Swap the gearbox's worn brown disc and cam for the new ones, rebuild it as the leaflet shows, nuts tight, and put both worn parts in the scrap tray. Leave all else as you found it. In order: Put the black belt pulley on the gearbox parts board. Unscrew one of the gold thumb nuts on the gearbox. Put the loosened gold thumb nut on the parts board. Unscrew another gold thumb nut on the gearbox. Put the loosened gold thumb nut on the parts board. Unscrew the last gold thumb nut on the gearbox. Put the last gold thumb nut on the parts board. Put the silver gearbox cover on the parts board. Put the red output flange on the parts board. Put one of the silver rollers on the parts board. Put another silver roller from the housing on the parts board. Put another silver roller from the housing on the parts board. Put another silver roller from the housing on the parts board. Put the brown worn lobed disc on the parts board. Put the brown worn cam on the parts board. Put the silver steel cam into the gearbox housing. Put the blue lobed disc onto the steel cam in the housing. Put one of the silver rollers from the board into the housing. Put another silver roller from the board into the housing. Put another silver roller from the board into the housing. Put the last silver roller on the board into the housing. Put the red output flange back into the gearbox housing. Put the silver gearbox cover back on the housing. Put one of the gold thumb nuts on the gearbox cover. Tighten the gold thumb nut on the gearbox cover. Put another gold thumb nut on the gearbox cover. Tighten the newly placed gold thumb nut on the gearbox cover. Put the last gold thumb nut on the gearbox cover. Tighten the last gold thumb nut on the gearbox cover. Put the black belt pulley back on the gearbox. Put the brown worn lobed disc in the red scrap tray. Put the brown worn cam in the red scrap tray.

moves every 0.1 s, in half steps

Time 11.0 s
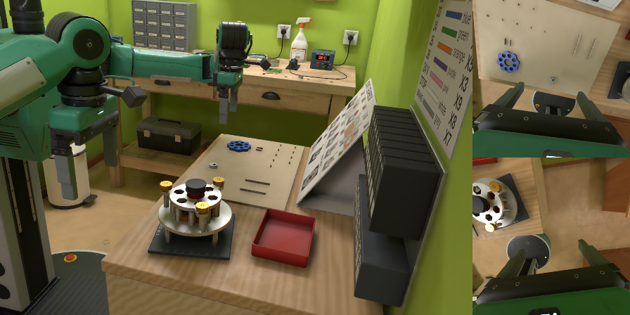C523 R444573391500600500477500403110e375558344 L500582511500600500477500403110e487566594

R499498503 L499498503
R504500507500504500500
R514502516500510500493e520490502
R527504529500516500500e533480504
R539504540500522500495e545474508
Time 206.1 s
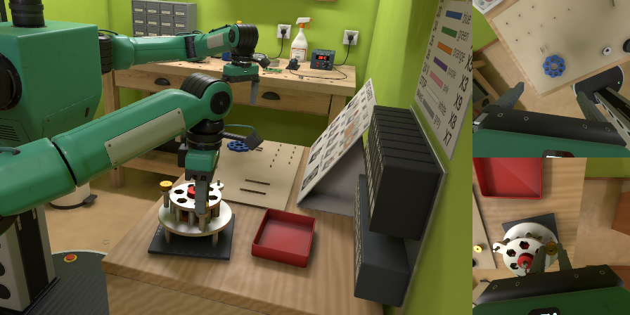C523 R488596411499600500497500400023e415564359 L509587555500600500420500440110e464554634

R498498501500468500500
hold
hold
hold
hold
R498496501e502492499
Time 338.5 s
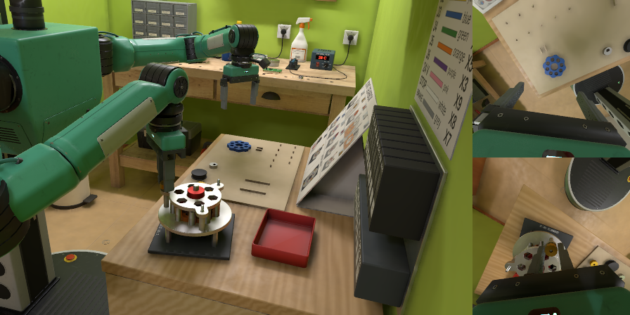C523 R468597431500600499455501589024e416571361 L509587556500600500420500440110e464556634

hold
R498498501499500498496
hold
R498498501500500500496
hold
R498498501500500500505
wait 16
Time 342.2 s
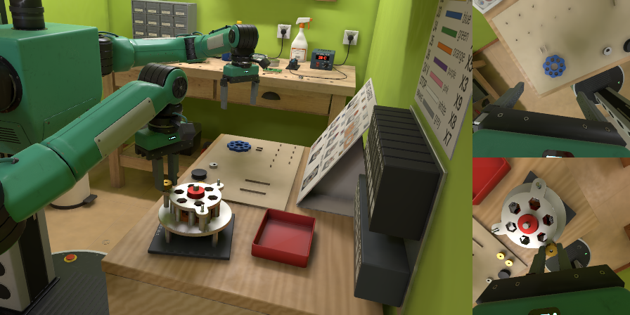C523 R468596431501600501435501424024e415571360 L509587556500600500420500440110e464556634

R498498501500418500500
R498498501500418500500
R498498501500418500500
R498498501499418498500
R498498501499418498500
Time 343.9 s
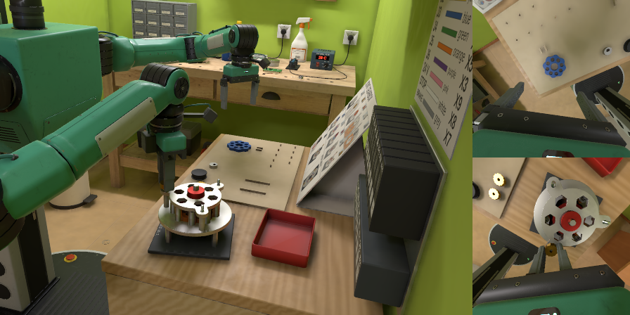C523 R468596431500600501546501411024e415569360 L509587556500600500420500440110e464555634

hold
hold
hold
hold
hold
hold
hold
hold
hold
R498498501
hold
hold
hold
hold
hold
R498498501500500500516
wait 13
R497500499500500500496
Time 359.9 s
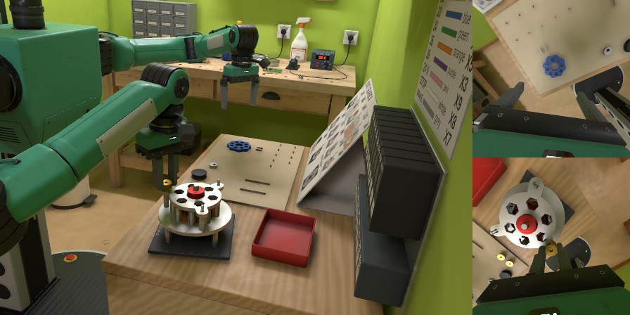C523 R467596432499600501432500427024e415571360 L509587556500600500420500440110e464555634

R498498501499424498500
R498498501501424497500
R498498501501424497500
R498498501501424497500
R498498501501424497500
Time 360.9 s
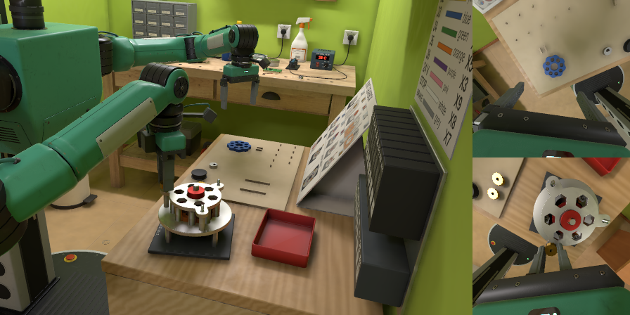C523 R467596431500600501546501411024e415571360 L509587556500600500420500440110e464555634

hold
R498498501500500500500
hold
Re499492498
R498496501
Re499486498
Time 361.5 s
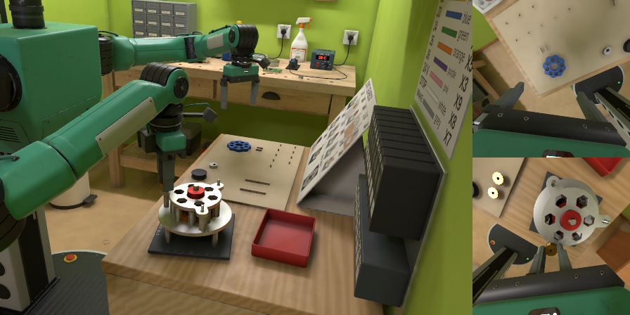C523 R467596431500600501546501411024e415570360 L509587556500600500420500440110e464555634

R498498501e503504501
hold
hold
hold
hold
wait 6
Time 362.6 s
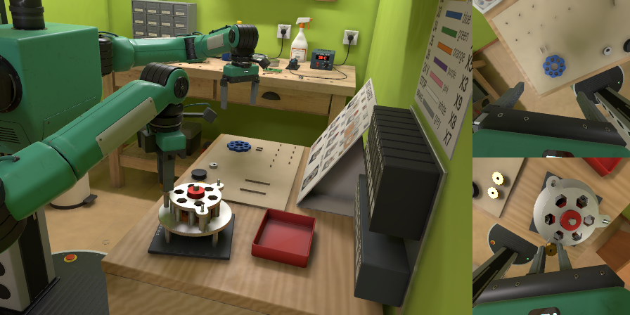C523 R467596431500600501546501411024e415570360 L509587556500600500420500440110e464555634

hold
hold
hold
hold
hold
hold
R498498501500500500515
R498498501500500500513
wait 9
R497498499500510500500
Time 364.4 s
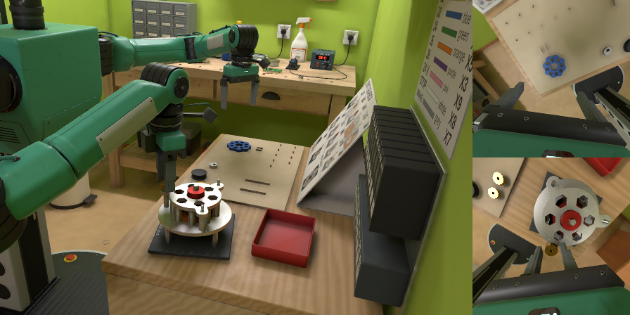C523 R467596431499600501546501411037e415570360 L509587556500600500420500440110e464555634

R497498499500534500500
R498500501500554500500
R498500501500562500500
R498498501500562500500
R499498498501562502500
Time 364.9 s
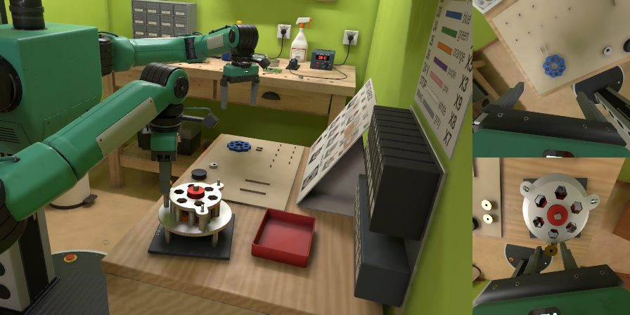C523 R467596431500600501503501400037e415570360 L509587556500600500420500440110e464555634

R497498499501564502500
R498498501500564500500
R498498501500562500500
R498498501500562500500
R498498501501564502500
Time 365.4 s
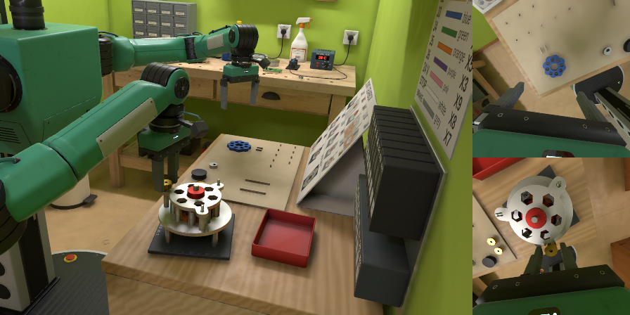C523 R468596431499600501448501415037e415571360 L509587556500600500420500440110e464555634

R498498501501564502500
R498500501500562500500
R497500499500562500500
R497498499500564500500
R498498501500564500500
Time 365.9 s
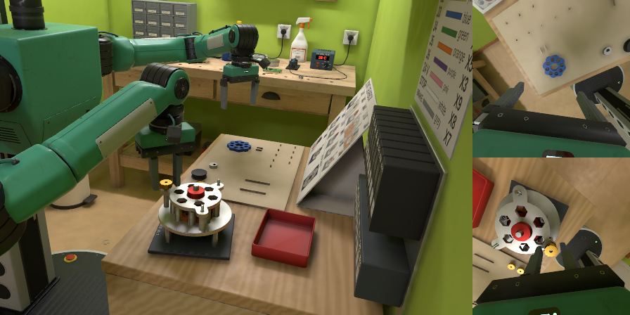C523 R468596431499600502409500458037e415571360 L509587556500600500420500440110e464555634

R498498501501562502500
R498498501501562502500
R498498501498564501500
R498498501498564501500
R498498501500562500500
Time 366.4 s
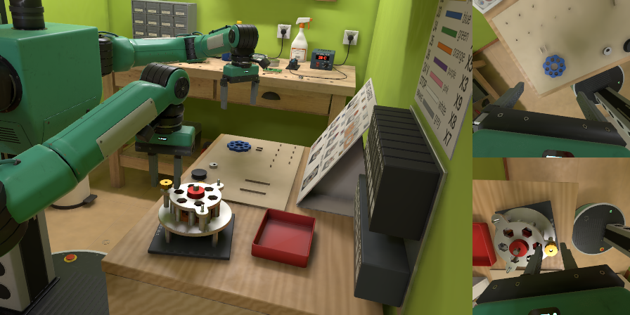C523 R468596432499600502401499515037e415572360 L509587556500600500420500440110e464555634

R497500499500562500500
R497500499500564500500
R499498498501564502500
R500498500501562502500
R498498501500562500500
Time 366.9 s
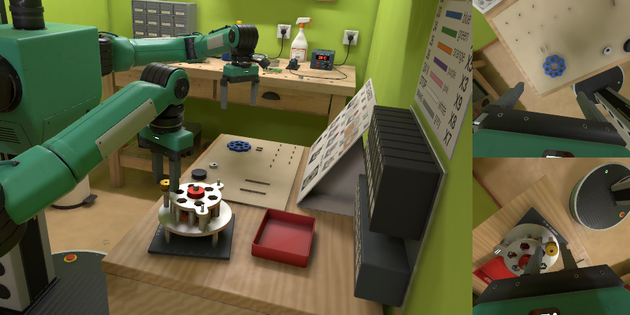C523 R468596431499600503425498567037e415572360 L509587556500600500420500440110e464555634

R496498501500564500500
R497498499500554500500
R497500499500530500500
hold
R498498501
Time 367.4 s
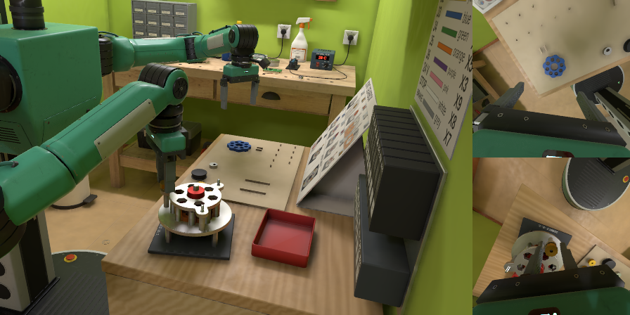C523 R468596432500600503454498589037e415572360 L509587556500600500420500440110e464555634

hold
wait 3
R498500501500500500496
hold
R498498501500500500496
hold
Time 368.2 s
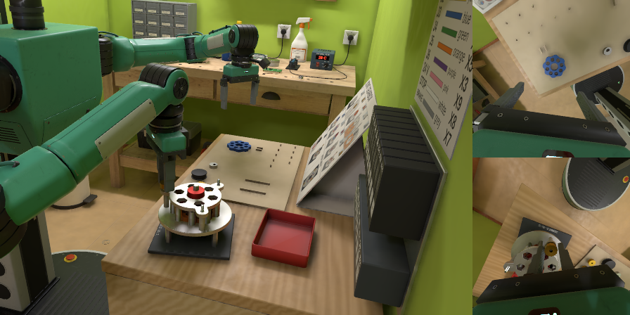C523 R468596432500600503454498589029e415572360 L509587556500600500420500440110e464555634

R497498499500500500496
hold
R498498501500500500496
hold
R498498501500500500496
hold
R498498501500500500505
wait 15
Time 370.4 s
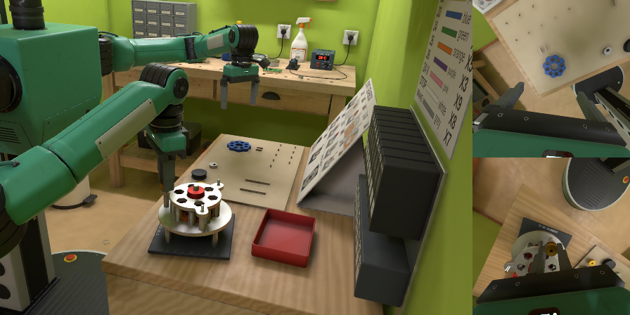C523 R468596431500600502454498589024e415572360 L509587556500600500420500440110e464555634

R498498501500488500500
R498498501500456500500
R498498501499430498500
R498498501501420497500
R497498499501418497500
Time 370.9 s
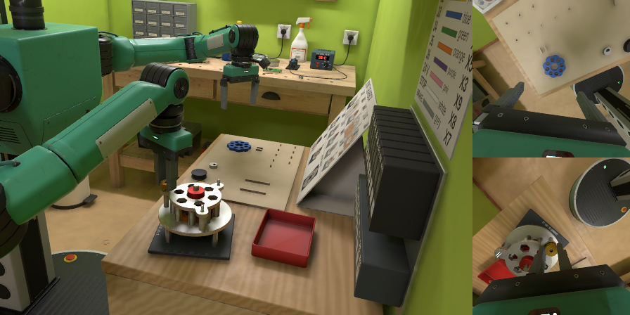C523 R468596431499600502421498562024e415572360 L509587556500600500420500440110e464555634

R497498499501418497500
R497498499499420498500
R498498501499420498500
R498498501499418498500
R498498501501418497500
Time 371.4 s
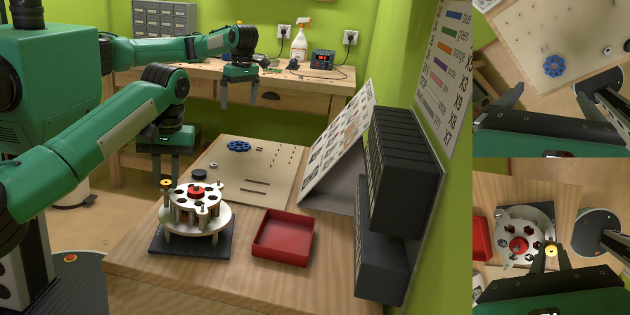C523 R468596431499600502400499492024e415572361 L509587556500600500420500440110e464555634

R497498499501418497500
R497498499501418497500
R497498499499418498500
R497498499499418498500
R498498501501420497500
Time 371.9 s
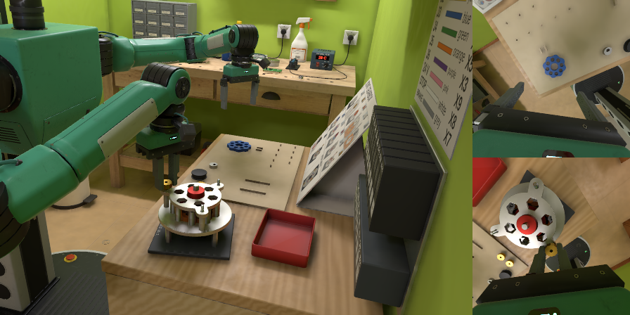C523 R468596431499600501427500431024e416572361 L509587556500600500420500440110e464555634

R498498501501420497500
R498498501501418497500
R497498499501418497500
R497498499501418497500
R497498499501418497500
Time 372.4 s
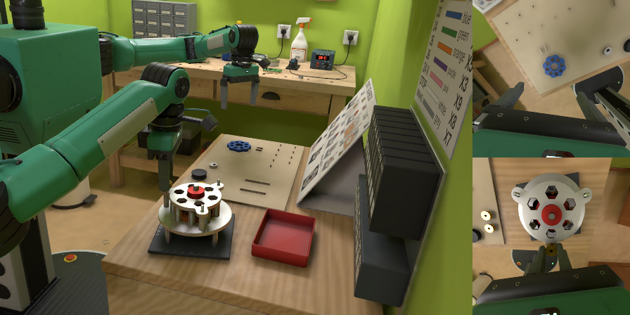C523 R468596431499600501501501400024e416572361 L509587556500600500420500440110e464555634

R498498501499418498500
R498498501499432498500
R498498501500462500500
hold
hold
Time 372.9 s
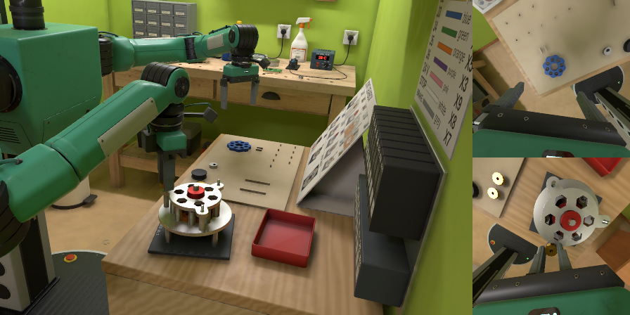C523 R468596431499600500546501411024e416572361 L509587556500600500420500440110e464555634

R498498501500500500500
hold
Re499492498
R498496501
Re499486498
R498498501e503502501
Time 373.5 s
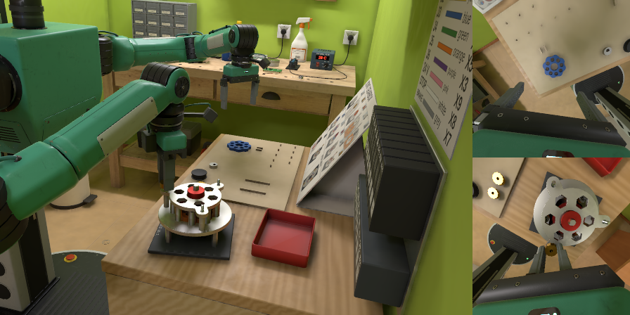C523 R468596431499600500546501411024e415570360 L509587556500600500420500440110e464555634

hold
hold
hold
hold
hold
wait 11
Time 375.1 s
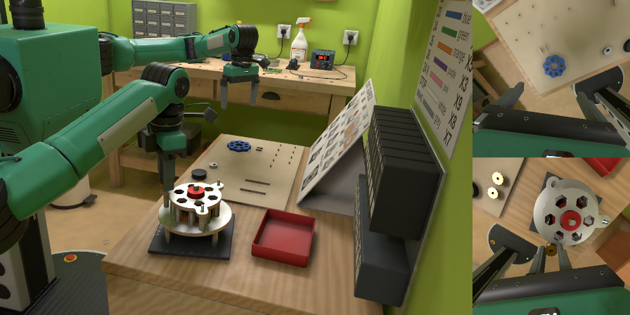C523 R468596431499600500546501411024e416570360 L509587556500600500420500440110e464556634

R498498501500500500515
R498498501500500500514
hold
hold
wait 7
R497498499500510500500
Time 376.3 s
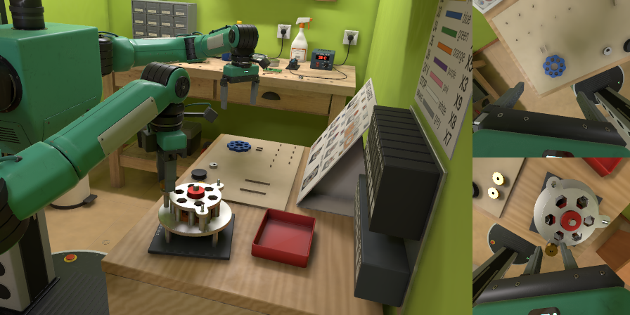C523 R468596431499600500545501411038e416570360 L509587556500600500420500440110e464555634

R497498499500534500500
R497500499500554500500
R498500501500562500500
R498498501500562500500
R498498501501562502500
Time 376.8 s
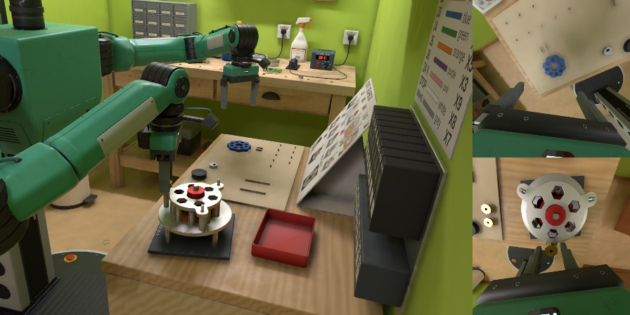C523 R468596431499600501497501400038e416571360 L509587556500600500420500440110e464555634

R497498499501564502500
R497498499500564500500
R498498501500564500500
R498498501500562500500
R498498501501562502500
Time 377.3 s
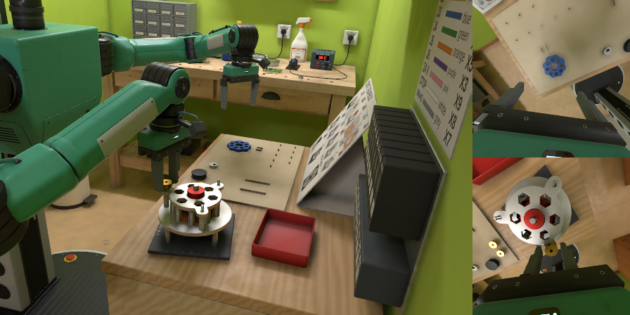C523 R468596431499600501443500418038e416571360 L509587556500600500420500440110e464555634

R497498499501564502500
R497498499500564500500
R498498501500562500500
R496500501500562500500
R498500501501564502500
